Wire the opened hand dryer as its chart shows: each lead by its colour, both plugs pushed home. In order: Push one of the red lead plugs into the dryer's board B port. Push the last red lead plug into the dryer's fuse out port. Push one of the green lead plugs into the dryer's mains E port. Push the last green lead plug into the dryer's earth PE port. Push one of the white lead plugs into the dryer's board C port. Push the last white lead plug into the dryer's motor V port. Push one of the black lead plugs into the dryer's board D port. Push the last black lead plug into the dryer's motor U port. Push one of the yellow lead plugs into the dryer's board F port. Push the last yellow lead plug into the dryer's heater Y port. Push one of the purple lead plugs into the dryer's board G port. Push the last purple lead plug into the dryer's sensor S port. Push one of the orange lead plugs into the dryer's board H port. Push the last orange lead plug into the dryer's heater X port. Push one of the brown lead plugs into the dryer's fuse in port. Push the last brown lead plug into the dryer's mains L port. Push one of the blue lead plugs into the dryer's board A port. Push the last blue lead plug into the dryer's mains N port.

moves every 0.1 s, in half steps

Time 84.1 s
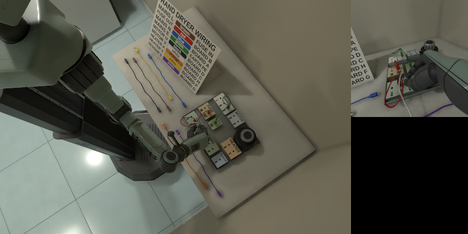C573 R502776317499572569600499502000t521546648i521570650m508554575r486552567e414748334

Rt503513496i502485495
Rt503514495
Rm500500501r500500501
hold
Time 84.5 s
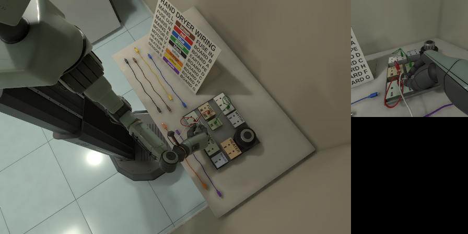C573 R502776317499572569600499502000t522545649i521570650m508554575r486553567e414748335

hold
hold
hold
hold
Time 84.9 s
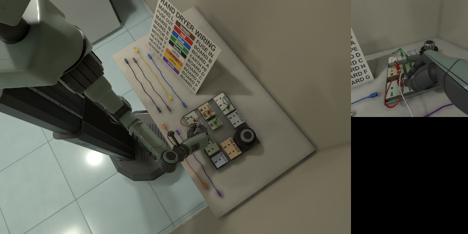C573 R502776317499572569600499502000t522545649i521570650m508554575r486552567e414748335

R504502500503500498500
R506504499505500497500
R503508498t501514495r500499500
R499510498
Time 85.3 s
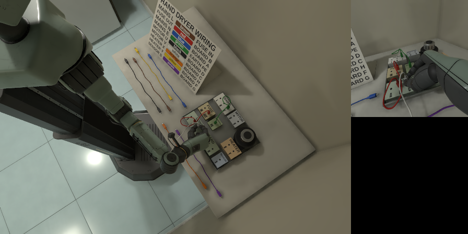C573 R503777317500570571600498502000t521545648i521570650m508554575r486552567e414749334

R500512500
R500512500
R500512500t502515495i503484494
R498514501t502518494i504481493
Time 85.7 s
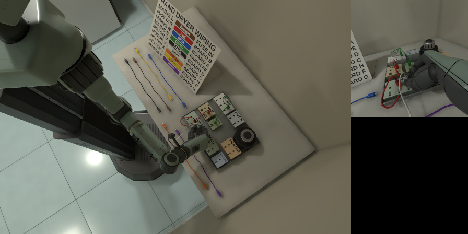C573 R503779316500570571600498502000t522545648i522570650m508554575r486552567e414748334

R499516503t502522492i504478491
R499518503t501525490i504475489
R499520503501500502500t501528488i504471487
R499518503t502531486i505469485
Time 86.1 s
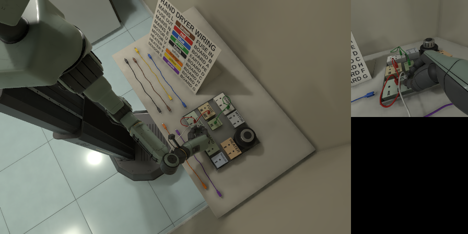C573 R503781316500570572600497502000t523545648i523569650m508554576r486552567e414748334

R501500502500500500500i505469485
R499500503498500501500t501532486
hold
hold
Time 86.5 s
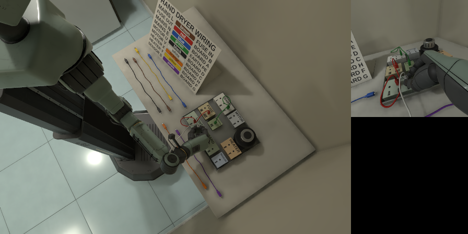C573 R503781316500570571600497502000t522545648i521569650m508554576r486552567e414749334

hold
hold
R500500500
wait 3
Rt503529487i506472487
Rt501514495i502487495
Rt500499500i500501500
hold
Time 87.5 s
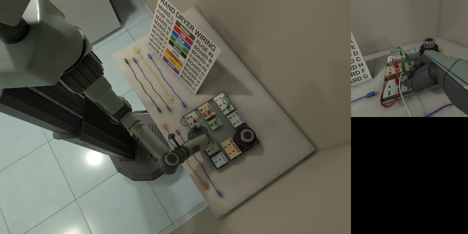C573 R503780316500570571600498502000t521544648i521571650m508554576r486552567e414749334

Rt500499500
Ri500500499
Rt500499500i500501500
Rt499494500i499505500m500499502r500499502
Rt499492500i499506500m500501505r500498506
Ri499504500m500500506r500497508
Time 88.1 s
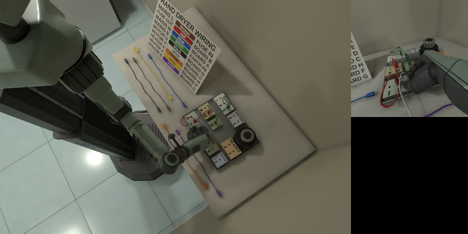C573 R503781316500570571600498502009t520537649i521577650m508554579r486550571e414749334

Rt499497500i500501500m500499509r500498508
R501488494t499500500i500498500r500499506
R501472486m499500504r500500504
R496462474496506500500i500499500m499500503
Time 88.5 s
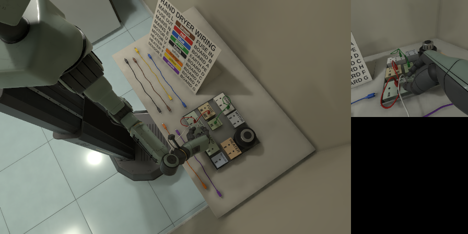C573 R503777314501571571600498501010t519536649i521576650m508553586r486548579e415749333

R488460465491514501500
R474464457485524498500m500500502r500500501
R461472451475532494500m500500502
R450476449470536493500
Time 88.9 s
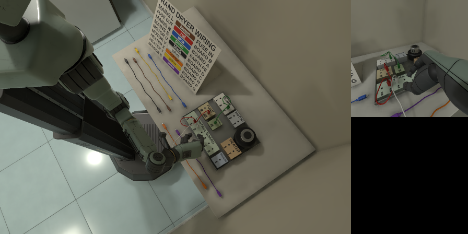C573 R499770305513578561599495485009t519536649i521576650m508553588r486548579e411748339

R441476450471538492500
R440468445475538490500
R445460437479536489500
R452456433485534488500
